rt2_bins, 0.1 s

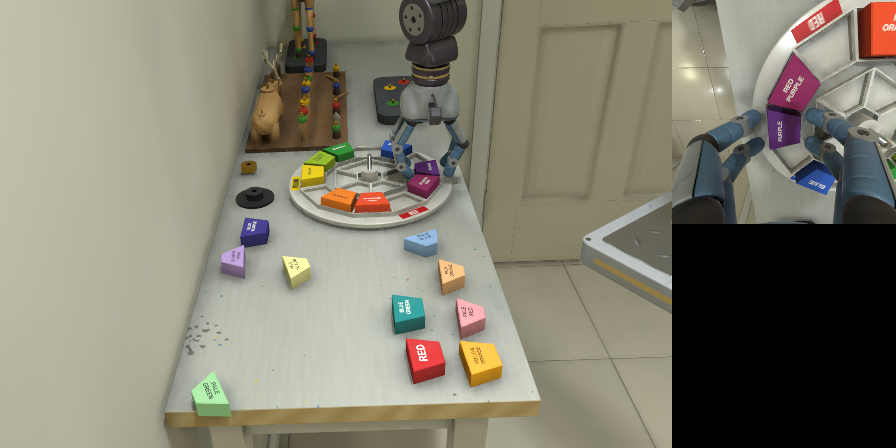R 753 25 38, 1 0 -100, 55 83 0, 49, tips 18 -33 147, 18 32 147, -18 32 146, -18 -32 146. Base. Camera 14 685 550, 71 -45 -54, -56 -83 -5

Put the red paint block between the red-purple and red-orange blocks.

0 126 130 135 128 128 128 122 128 125 128 128 131 128 128 131 128 128 125 128 128 128 128
